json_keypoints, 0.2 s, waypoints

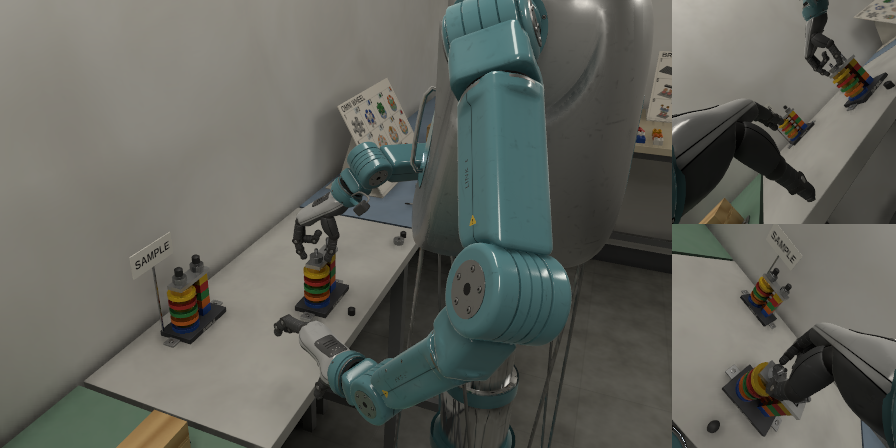R 352 -20 125, 0 0 -100, 99 12 0, 20, tips 15 22 124, 15 72 126, 6 43 74. L 274 250 82, 55 -33 -77, -66 40 -64, 96, tips 15 12 123, 21 -106 124, 4 -106 125. Base. Camera -36 970 710, 30 -85 -44, -94 -33 0
{"right": {"points": [351.9, -19.1, 245.5, 331.8, -22.1, 125.5, 371.8, -17.2, 125.5], "thumb": [14.8, 22.1, 124.5], "index": [15.3, 71.5, 125.9], "middle": [6.2, 43.3, 73.8]}, "left": {"points": [207.9, 290.0, 174.2, 235.6, 273.1, 44.9, 311.8, 227.2, 119.3], "thumb": [15.2, 12.0, 123.1], "index": [21.2, -105.7, 124.2], "middle": [4.1, -106.2, 125.3]}, "base": [0.0, 0.0, 0.000]}

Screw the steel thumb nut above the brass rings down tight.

{"right": {"points": [352.1, -20.0, 245.5, 333.7, -28.2, 125.5, 370.7, -12.9, 125.5], "thumb": [14.4, 22.3, 124.5], "index": [15.1, 71.4, 125.9], "middle": [6.2, 43.4, 74.0]}, "left": {"points": [208.0, 289.6, 174.3, 235.7, 272.7, 45.0, 312.0, 226.9, 119.3]}, "base": [-0.1, 0.0, 0.000]}
